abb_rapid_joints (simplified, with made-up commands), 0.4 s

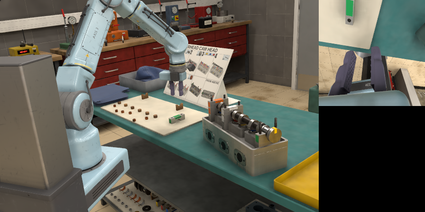R joints -1 36 -32 106 11 54 127, 521 -181 154, 0 0 -100, -9 -100 0, 26. Torso joints 505. Base. Camera -688 -627 535, 87 39 -32, 38 -92 -9
MoveAbsJ [-1.3,35.8,-32.0,105.5,11.4,53.5,127.3], v10, fine, tool0;
g_MoveTo 25.7;
Set_torso [504.7];
Set_base [0.0,0.0,0.0];

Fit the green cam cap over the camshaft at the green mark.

MoveAbsJ [-6.4,40.8,-35.0,106.5,20.0,50.5,142.0], v150, fine, tool0;
Set_base [-0.1,-0.1,0.0];
